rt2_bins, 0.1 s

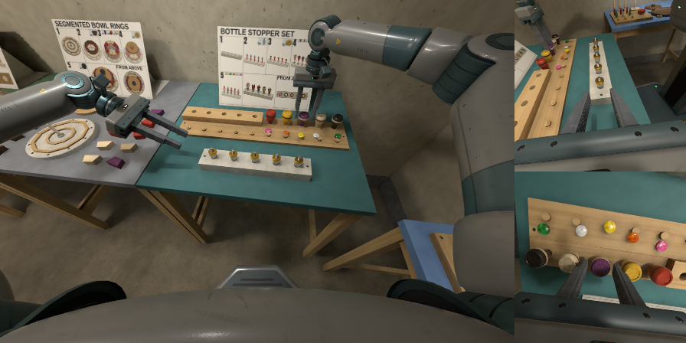R 715 -190 57, 0 0 -100, 13 99 -1, 53. L 528 237 103, -12 -84 -53, -99 13 0, 42. Base. Camera 130 1 470, 59 0 -80, 0 -100 0

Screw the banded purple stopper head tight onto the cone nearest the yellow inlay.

0 128 128 128 128 128 128 150 128 128 128 128 128 128 171 128 128 128
